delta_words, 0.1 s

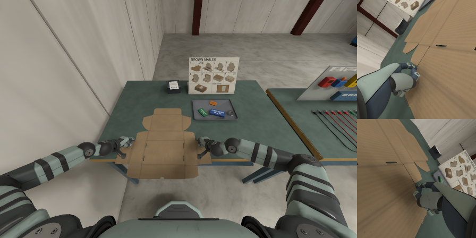R 149 693 348, 0 100 4, -24 -4 97, 0, tips 27 66 80, 25 92 101, 5 34 54, -8 32 49. L -317 693 350, 0 100 3, -23 3 -97, 0, tips 27 -65 79, 25 -91 102, 5 -34 54, -8 -31 49. Base. Head 0 50. Camera 1558, 0 77 64, 100 0 0

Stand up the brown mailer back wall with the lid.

R right 1 down 1 near 3 tipaway 0t500500500i499495502m500500500r500499501 L right 1 down 3 near 4 tipnear 1t501500500i499507502m500500500r500500500 B500500500 E499500
